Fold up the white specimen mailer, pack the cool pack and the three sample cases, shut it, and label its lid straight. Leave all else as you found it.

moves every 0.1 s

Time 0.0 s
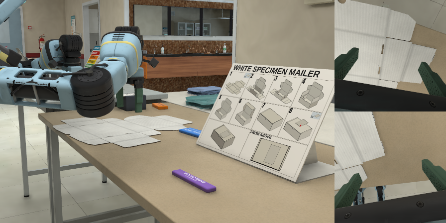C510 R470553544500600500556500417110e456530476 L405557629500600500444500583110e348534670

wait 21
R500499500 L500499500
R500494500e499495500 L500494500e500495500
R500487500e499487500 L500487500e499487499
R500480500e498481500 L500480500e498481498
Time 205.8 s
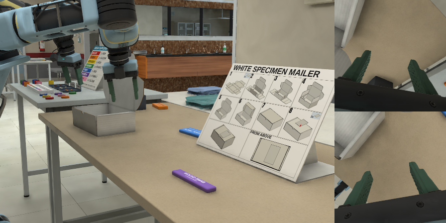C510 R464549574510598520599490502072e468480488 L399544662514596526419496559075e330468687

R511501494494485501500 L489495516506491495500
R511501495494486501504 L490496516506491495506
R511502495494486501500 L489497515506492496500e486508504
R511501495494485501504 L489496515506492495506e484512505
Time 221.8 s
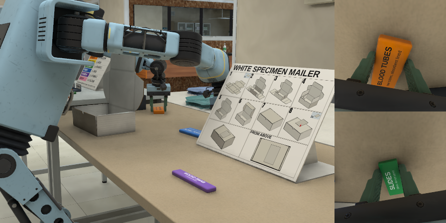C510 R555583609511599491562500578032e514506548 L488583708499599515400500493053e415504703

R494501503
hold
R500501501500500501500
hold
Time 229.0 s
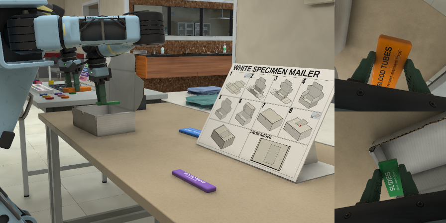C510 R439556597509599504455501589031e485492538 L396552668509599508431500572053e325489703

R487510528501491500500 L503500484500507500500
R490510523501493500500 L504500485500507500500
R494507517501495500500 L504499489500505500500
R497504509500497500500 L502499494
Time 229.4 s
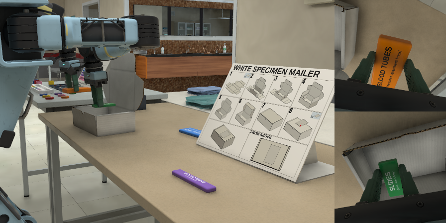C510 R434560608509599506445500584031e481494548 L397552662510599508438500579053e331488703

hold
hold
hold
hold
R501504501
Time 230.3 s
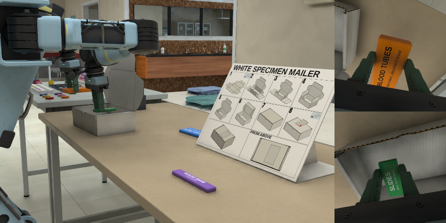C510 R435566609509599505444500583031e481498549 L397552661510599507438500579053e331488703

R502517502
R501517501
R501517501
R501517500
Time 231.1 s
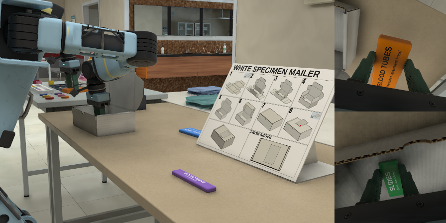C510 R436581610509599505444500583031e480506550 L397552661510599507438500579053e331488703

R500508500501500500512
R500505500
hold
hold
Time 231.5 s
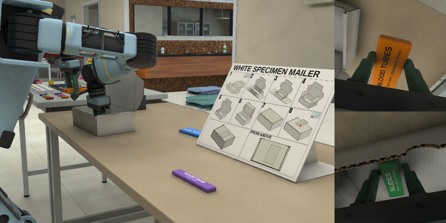C510 R436583610509599506444500583043e479508550 L397552661510599507438500579053e331488703

hold
hold
R500491500
R500481500
R499472499
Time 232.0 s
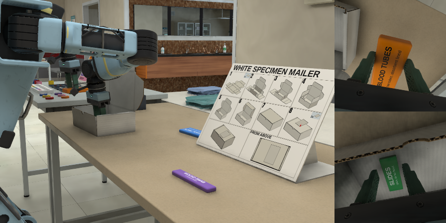C510 R436577610509599506444500583043e480505550 L397552661510599507438500579053e331488703

R499467497499500500504
R501465492499501500500
R504465487500503500500
R507469480500504500500
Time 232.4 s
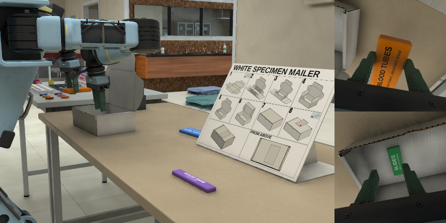C510 R437562606509599506447500585043e482497546 L397552661510599507438500579053e331488703

R510475474500505500500 L501500499
R514484472500508500500e509487469 L503500495500501500500
R518491471499512500503e508491467 L507500491
R521496469499513501500e507496462 L510500487500501500500
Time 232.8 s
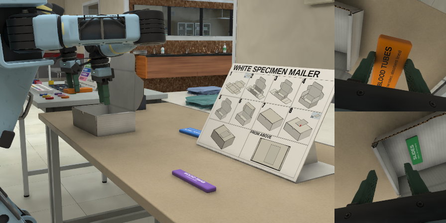C510 R443555593510599504459500591050e486491533 L400552658510599507439500579053e334487703

R523497467500514501500 L513500483
R524498465500514501500 L514501481500502500500
R525498466499514500504 L514501480
R524499470499514500500 L514501480500501500500e531495494
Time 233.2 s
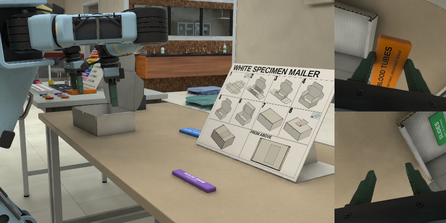C510 R454555578509600502480500598054e488491513 L406552650510599507441500581053e347487702

R522500474499514501500 L513501480500502500500e530494493
R521500478500515501500 L513502481
R521499482500515500505 L513502482500502500500
R523499486500515500500e494497479 L513502482
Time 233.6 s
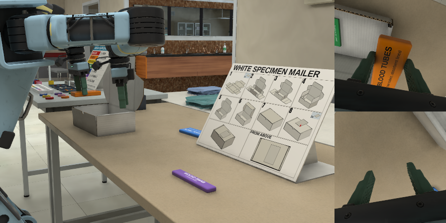C510 R464554569508600500503500600059e486492498 L412553642510599507443500582053e360485699

R526500490500515501500 L514504482
R530501494500514501500 L516505481
R533503497499515501504 L516506480
R535501500500515501500 L516506480500501499500
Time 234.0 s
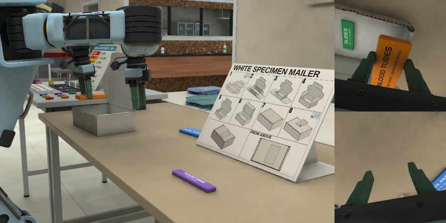C510 R478555567506600498526500597063e484492492 L419556633510599507443500582053e372486694

R534502503500515501503 L516509482
R533502508500515500500 L516511484
R531502513500515500500 L514512486
R528502516501514501500e505499517 L511513491
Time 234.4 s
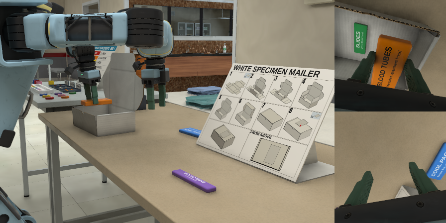C510 R492556571504600497547501588066e485493495 L425561626510599507444500583053e382489689

R526503519501514501504e505499519 L508514495e509507494
R526504522501513500500e505502524 L505518497
R527506525502513500500e504503526 L504521498
R528510526502514501500e504506529 L501526499
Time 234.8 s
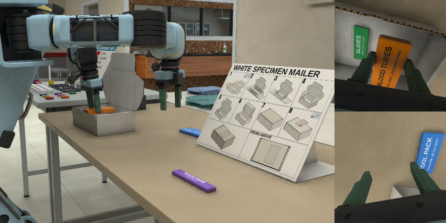C510 R504558581502600498565500576070e487494505 L427569625510599507444500583053e385494686

R529509527501514501504 L501524501
R527512524501513501500 L500524500
R527513522502512500500 L501522500
R526518519501509500500 L501518500
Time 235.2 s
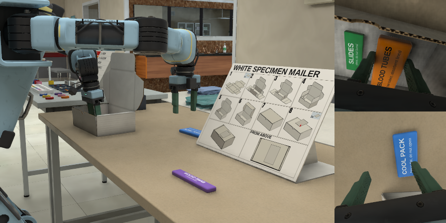C510 R516564592500600500578500562074e488497519 L428580625510599507444500583053e386501686

R524521517500506500500 L500512501500500500515
R519520514500504499500 L500506501500500500513
R513516509500503499504 L500501500
R506509504
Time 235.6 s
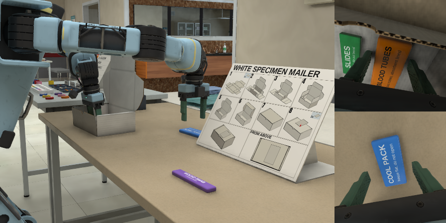C510 R524572597499600499582501557078e486503531 L428582625510599507444500583066e387503685

hold
R501500500501500499497
hold
R500500500500500500500
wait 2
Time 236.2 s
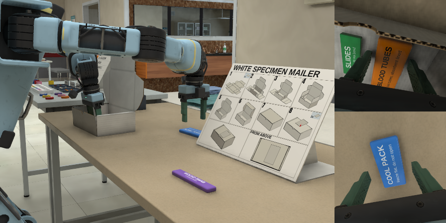C510 R524572597500600500582500557075e486503531 L428582625510599507444500583066e387503685

R500503500 L500491500
R500506499 L500481500
R499509498e500501500 L499472500500499500500
R499512497 L498465500500498500503
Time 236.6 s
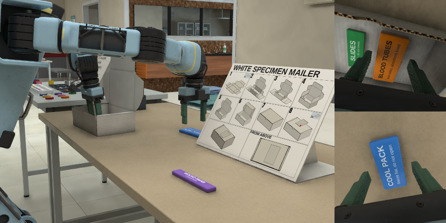C510 R524574597500600500582500557075e486504531 L428575625511599507444500583066e386498686

R500513498 L496461503500496500500
R500514498 L492461507500494501496e489474507
R499513499 L490467509499492501500e486477509
R500513499 L490473510497491500496
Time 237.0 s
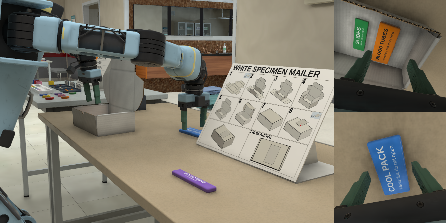C510 R524580596500600500582500557075e486506531 L425558628510599507437501577064e381488689

R499513499 L489479511496488500500
R500506501500500500496 L490481513495486499497
R500503500 L488485515494486499500
R500501500500500500496 L488486517494486499500
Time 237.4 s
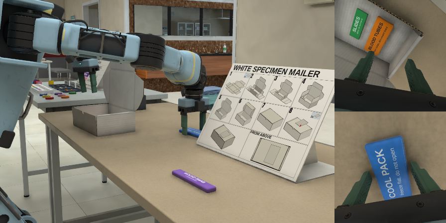C510 R524584596500600500582500558071e485509532 L420549633510599502423507563057e370485695

L488488517495485499500
R500500500500500500496 L489490517495485500496
L489491517494486500500
R500500500500500500496 L489491516494486499500
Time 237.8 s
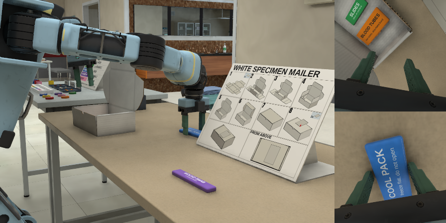C510 R524584596500600500582500557064e485509532 L414544641512599495411512543053e356485700

L490491514495486499500e472497506
R500500500500500500496 L491491512495485499496
R500500500 L494490510495485500500
R500500500500500500496 L496489509494486501500
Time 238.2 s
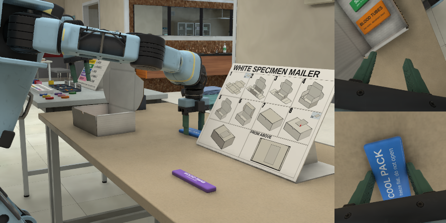C510 R523584596500600500582500557058e485509532 L410540646515598490404517521049e344485703

L498488509494486502500
L500489509494486503496
L503490510494486503500
L507490511494486503497
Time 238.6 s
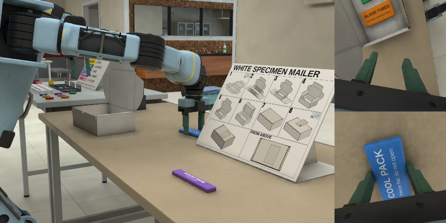C510 R523584596500600500582500557058e485509532 L410535651514598484401514498045e339485703

L510490512494486503500
L512490513495486503500
L513490513495486503500
L515490514494486503496e504495499
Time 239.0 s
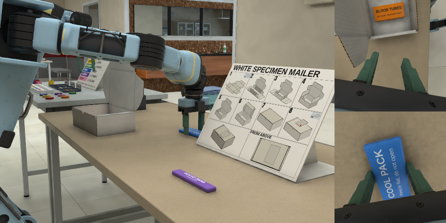C510 R524584596500600500582500557058e485509532 L415531656514597479403508475042e339484703

L517490515494486503500
L519491515494486503500
L521491515494486503500
L521491515495487503497
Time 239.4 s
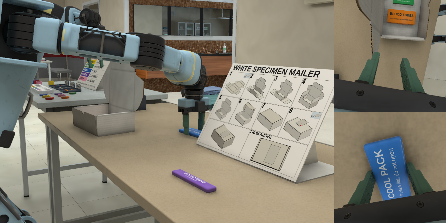C510 R524584596500600500582500557058e485509532 L424526663514595472411500454038e343483702

L518493513496489502500
L513495509497492501500
L507497504
L502499501500499500500
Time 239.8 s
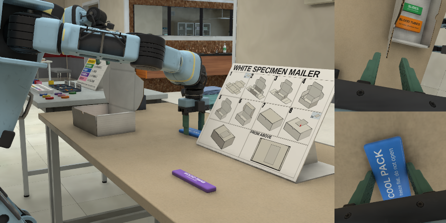C510 R524584596500600500582500558058e485509532 L430524667516594469417496444035e347482702

hold
hold
R499495501
R499489501
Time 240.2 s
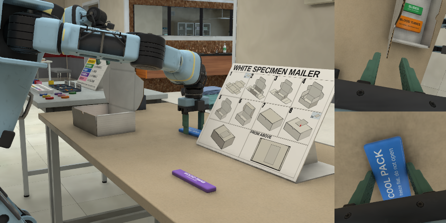C510 R523582596500600500582500558058e485508532 L430524667516594470417496444035e347482702

R498481501
R497476501
R497475500
R496476498
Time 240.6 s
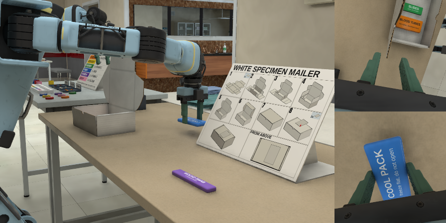C510 R522572596500600500582500557058e486504529 L430524667516594470417496444035e347482702

R495476497e502485492
R495475496e502483491
R493475495
R491478493
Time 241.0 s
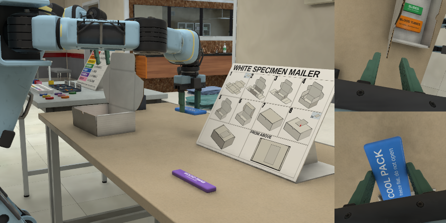C510 R519562594500600500582500557058e487497525 L429524667516594470417496444035e347482702

R493481494
R495487495
R498493498
hold
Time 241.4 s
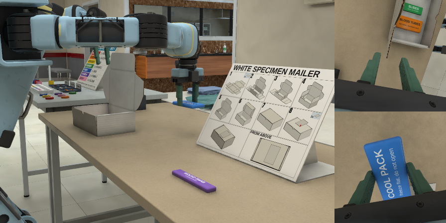C510 R518557592500600500582500557058e488495521 L429524667516594470417496444035e347482702

hold
hold
L501500500
L502500501 B499500500
L503500502 B497500500
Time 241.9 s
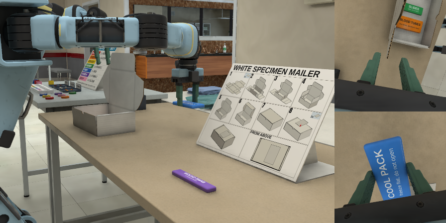C510 R517557592500600500582500557058e488495521 L430524667516594470417496444035e347482702

L503500502 B495500500
R499499500 L504500503 B494500500
L506500504 B493500500
L507500505 B492500500
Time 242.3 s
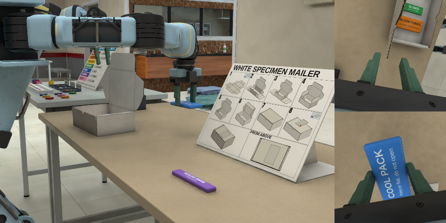C510 R515557591500600500582500557058e486495520 L430524667516594470417496444035e346482700

L508500505 B490500500
L509500505 B489500500
L510499506 B488500500
L511500508e507497498 B487500500
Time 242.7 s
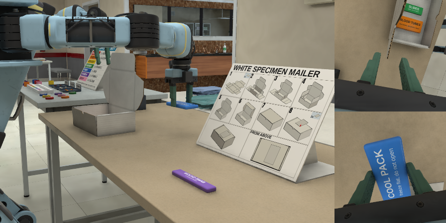C510 R511557588500600500582500557058e482495517 L430524667516594470417496444035e346482697

L512500508 B486500500
L512500508 B485500500
L513499508 B484500501
L513501509 B484500501
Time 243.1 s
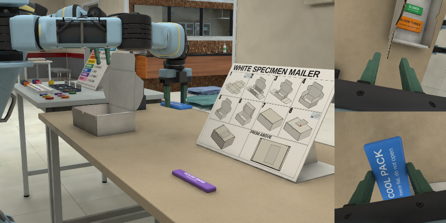C510 R506557585500600500582500558058e476495514 L430524668515594470417495444035e345482692

L513500509 B484500500
L514500509 B484500500
L514500508 B484500500
L513500509 B484500500
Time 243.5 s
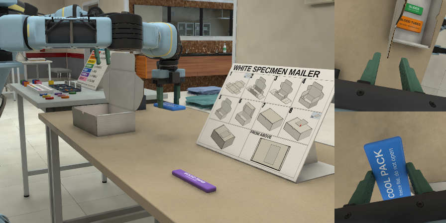C510 R500557581500600500582500558058e470495510 L430524668516594470417495444035e345482686

L513500509 B484500500
L513500509 B484500500
L512500508 B485500500
L512500507 B486500500
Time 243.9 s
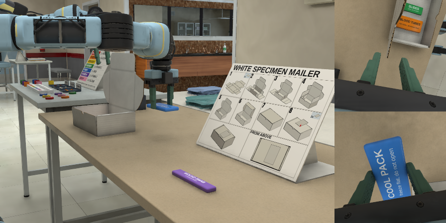C510 R494557577500600500582500558058e465495506 L430524668516594470417495444035e345482680

L512500507 B487500500
L511501507 B487500500
L509500507 B488500500
L508500506 B490500500
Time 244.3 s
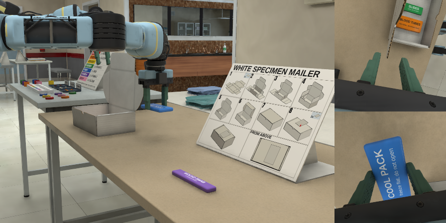C510 R489557574500600500582500558058e460495503 L430524667516594470417496444035e345483674

L508500505 B491500501
L508501504 B492500501
L505500504 B494500500
L504500503 B495500499
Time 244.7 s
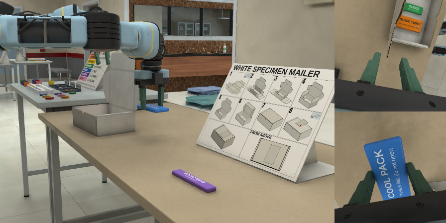C510 R486557572500600500582500558058e457495501 L429524668516594470417496444035e346483670

B496500500
L502501501
L501500501
hold
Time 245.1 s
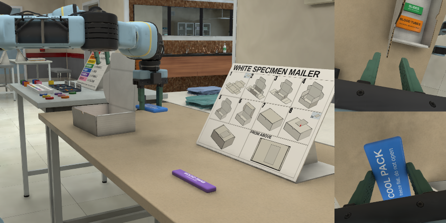C510 R485557572500600500582500558058e456495500 L429524668516594470417496444035e346483669

hold
hold
R491499500
R482499500
